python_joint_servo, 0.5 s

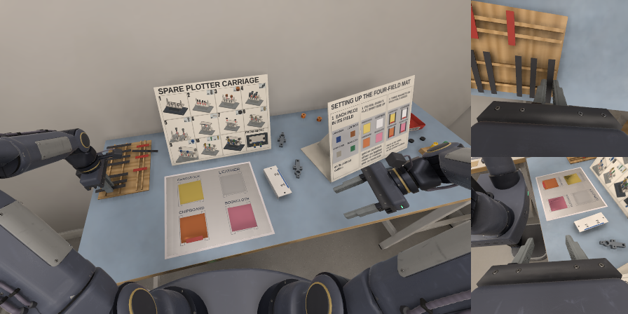R joints 14 7 -30 110 22 85 40, 294 -305 170, -1 73 -68, 100 0 -1, 65. L joints 25 30 1 92 -24 52 -89, 457 417 43, 0 0 -100, -98 -21 0, 12. Torso joints 515. Base. Head -3 50. Camera 49 -4 664, 64 -3 -77, -5 -100 0
right.servo_j([0.248, 0.115, -0.525, 1.918, 0.384, 1.484, 0.690])
right.gripper.move(0.065)
left.servo_j([0.444, 0.518, 0.019, 1.599, -0.417, 0.914, -1.548])
left.gripper.move(0.012)
torso.move(0.515)
base.move(0.000, 0.000, 0.000)
head.move(-0.054, 0.871)

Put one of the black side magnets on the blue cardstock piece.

left.servo_j([0.202, 0.374, -0.089, 1.921, -0.393, 0.804, -0.825])
left.gripper.move(0.009)
